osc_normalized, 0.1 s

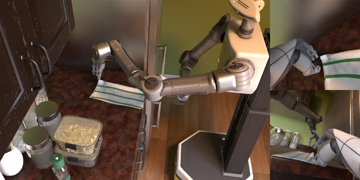R 515 66 954, 86 28 -43, 49 -22 85, 19, tips 14 25 134, 16 73 136, 7 47 80, -11 43 71. L 799 44 994, 12 24 -96, -31 93 19, 28, tips 15 -29 134, 25 -72 135, 6 -73 135, -11 -73 132. Camera 416 1296 2099, 10 -72 -69, -99 -14 1

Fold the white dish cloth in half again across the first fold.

[-0.029, 0.007, 0.006, 0.000, 0.000, 0.000, 0.70, 0.000, 0.006, 0.000, 0.000, 0.000, 0.000, 0.000, 0.000, 0.000, 0.000, 0.000, 0.000, -0.037, 0.027, 0.006, -0.015, -0.007, 0.115, 0.47, 0.000, 0.000, 0.000, 0.000, 0.000, 0.000, 0.000, 0.000, 0.000, 0.000, 0.000, 0.000]
